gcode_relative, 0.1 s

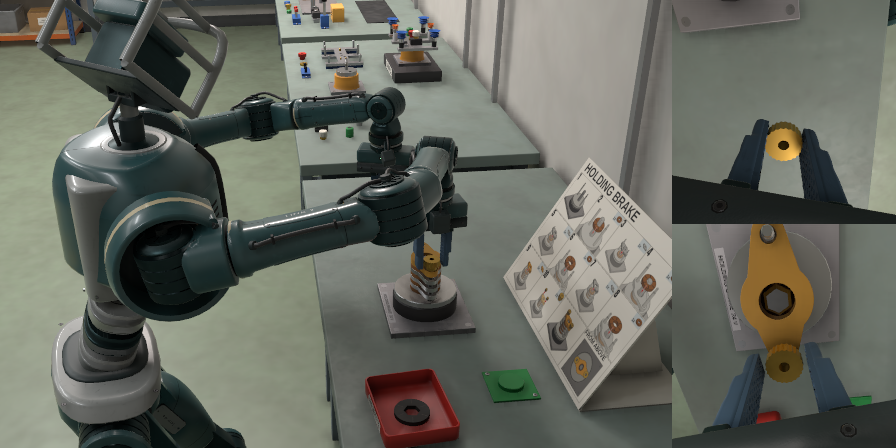R 526 -42 139, 0 0 -100, 100 -10 0, 37. L 526 196 149, 1 0 -100, -86 52 -1, 28. Base. Camera -27 -1226 883, 27 85 -46, 95 -31 -1

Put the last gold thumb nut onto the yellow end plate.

T1 G91 G1 X0.4 Y0.0 Z0.0 A0.1 B0.0 C12.0 S36.8
T2 G91 G1 X-0.1 Y0.2 Z6.8 A0.0 B0.0 C0.0 S0.0
